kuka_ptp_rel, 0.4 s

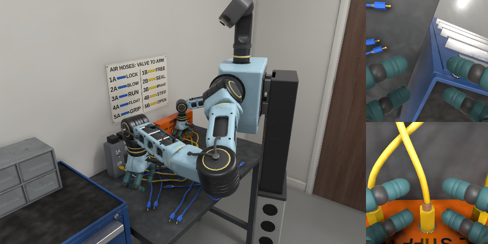R joints 14 51 -32 93 51 -80 -48, 422 -346 857, 0 1 -100, 34 94 0, 28, tips 19 -23 109, 19 22 109, -19 23 109, -19 -22 109. L joints -39 64 33 135 69 -97 -62, 304 371 1030, 0 0 -100, 0 100 0, 34, tips 19 25 110, 19 -25 109, -19 -25 109, -19 25 110. Torso joints 831. Base. Camera -79 995 1549, 32 -87 -37, -94 -34 -2

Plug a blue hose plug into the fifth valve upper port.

R: PTP_REL {A1 -4.09, A2 4.04, A3 3.84, A4 13.43, A5 1.39, A6 -5.57, A7 15.60}
R: GRIP(33.9)
R: SET_thumb({thumb_x 0.0, thumb_y 0.9, thumb_z -0.1})
R: SET_index({index_x 0.0, index_y -1.0, index_z 0.4})
R: SET_middle({middle_x 0.0, middle_y -1.1, middle_z 0.6})
R: SET_ring({ring_x 0.0, ring_y 1.7, ring_z -0.1})
L: PTP_REL {A1 0.04, A2 0.06, A3 -0.04, A4 -0.08, A5 0.03, A6 0.03, A7 -0.02}
L: GRIP(34.5)
